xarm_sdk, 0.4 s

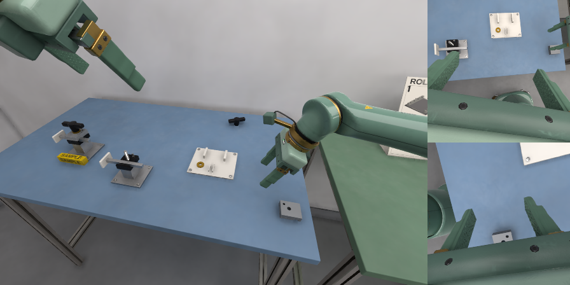R 528 -84 988, 3 43 -90, 100 -9 0, 72. L 417 204 1280, 55 -17 -82, -35 -94 -4, 110. Base. Camera 154 9 1376, 77 10 -63, 13 -99 0
right.set_servo_cartesian([528.4, -83.7, 987.9, -179.7, -25.4, 84.8])
right.set_gripper_position(559)
left.set_servo_cartesian([416.6, 204.0, 1280.2, -177.4, -35.3, -22.0])
left.set_gripper_position(850)
base.move(0.0, 0.0, 0.0)

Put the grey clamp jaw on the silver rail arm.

right.set_servo_cartesian([528.8, -82.2, 987.7, -179.6, -25.3, 84.8])
left.set_servo_cartesian([417.3, 206.0, 1279.7, -177.6, -35.3, -21.9])
base.move(-37.4, -23.1, -4.3)
